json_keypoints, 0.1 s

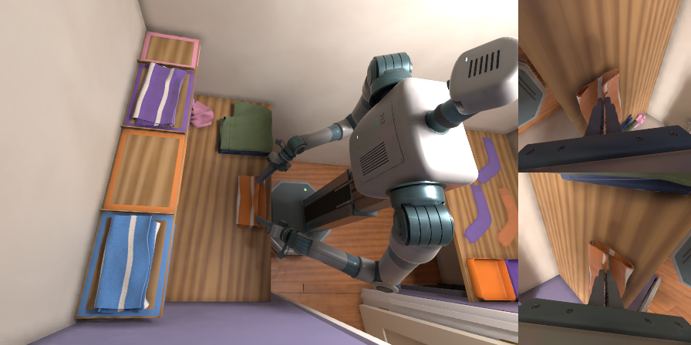R 384 -49 57, 55 47 -69, -78 0 -62, 4. L 383 141 56, 55 -47 -69, 78 0 62, 5. Base. Camera 584 338 1202, -16 -35 -92, -98 -1 17
{"right": {"points": [317.9, -106.1, 139.8, 393.3, -49.3, 64.8, 374.5, -49.3, 49.8]}, "left": {"points": [317.5, 197.5, 139.1, 393.4, 141.0, 64.3, 373.5, 141.1, 48.3]}, "base": [0.0, 0.0, 0.000]}

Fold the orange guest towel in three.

{"right": {"points": [306.9, -105.6, 121.3, 382.2, -49.2, 46.2, 366.9, -49.3, 33.4]}, "left": {"points": [305.8, 197.4, 119.6, 384.2, 140.9, 47.3, 363.7, 141.1, 29.9]}, "base": [0.0, 0.1, 0.000]}
